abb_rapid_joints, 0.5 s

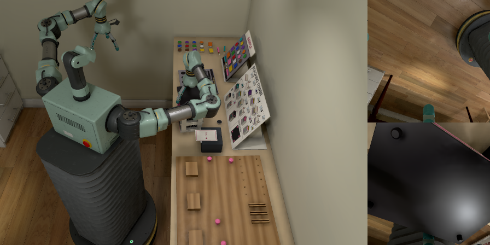R joints 83 41 -74 93 -140 128 -32, 533 -245 195, -1 0 -100, -80 -60 1, 142, tips 0 -83 146, 75 43 145, -74 42 145. L joints 111 44 -100 76 -119 121 -100, 561 329 308, 0 0 -100, 0 -100 0, 142, tips 0 82 147, 71 -41 147, -71 -41 147. Torso joints 362. Base. Camera -634 -809 1391, 60 31 -74, 48 -88 2
T_ROB_R: MoveAbsJ [83.2,41.2,-73.7,92.9,-140.3,128.2,-32.1], vmax, fine, tool0;
T_ROB_R: g_MoveTo 142.1;
T_ROB_R: Set_thumb [0.0,-83.4,145.7];
T_ROB_R: Set_index [75.0,42.7,144.6];
T_ROB_R: Set_middle [-73.8,42.1,145.1];
T_ROB_L: MoveAbsJ [110.7,44.0,-99.6,76.2,-118.6,121.4,-99.8], vmax, fine, tool0;
T_ROB_L: g_MoveTo 142.1;
T_ROB_L: Set_thumb [0.0,82.0,146.6];
T_ROB_L: Set_index [71.1,-41.0,146.5];
T_ROB_L: Set_middle [-71.1,-41.0,146.5];
Set_torso [361.6];
Set_base [0.0,0.0,0.0];

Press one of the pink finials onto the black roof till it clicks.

T_ROB_R: MoveAbsJ [88.8,41.8,-75.0,92.8,-138.3,132.0,-34.1], vmax, fine, tool0;
T_ROB_R: Set_thumb [0.0,-92.0,140.1];
T_ROB_R: Set_index [80.4,46.0,140.1];
T_ROB_R: Set_middle [-79.8,46.3,140.1];
T_ROB_L: MoveAbsJ [110.7,44.1,-99.6,76.3,-118.6,121.4,-99.7], vmax, fine, tool0;
Set_base [-0.1,0.0,0.0];
